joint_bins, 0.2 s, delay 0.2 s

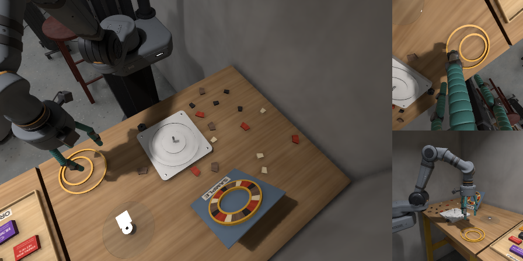R joints 39 2 13 108 -19 69 -60, 421 -305 121, 0 1 -100, 0 -100 -1, 86. Torso joints 720. Base. Camera 785 -159 681, -37 28 -89, 57 82 2

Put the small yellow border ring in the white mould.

133 131 143 129 134 109 126 92 128 128 128 128
